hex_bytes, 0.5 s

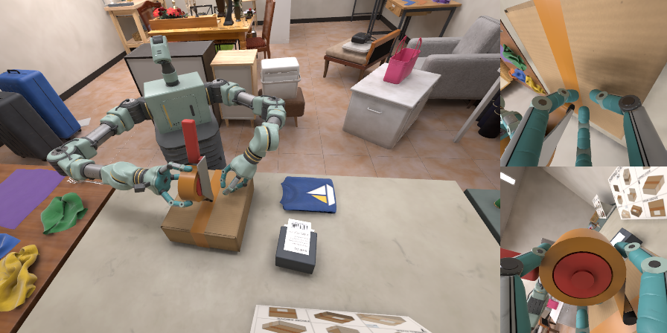R -211 504 439, 98 1 -19, -2 100 -5, 100, tips 0 -59 147, 51 27 147, -51 26 146. L -126 619 508, -62 76 -19, 73 64 24, 21, tips 0 19 147, 15 -8 147, -17 -9 147. Base. Camera 1561, -5 71 70, 100 7 0

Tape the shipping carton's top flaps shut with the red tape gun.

AD084E8067EF80994066F8008008008008008008008008007F386B8747F28037FEFCD80079D8007A783480485F82C802800800800
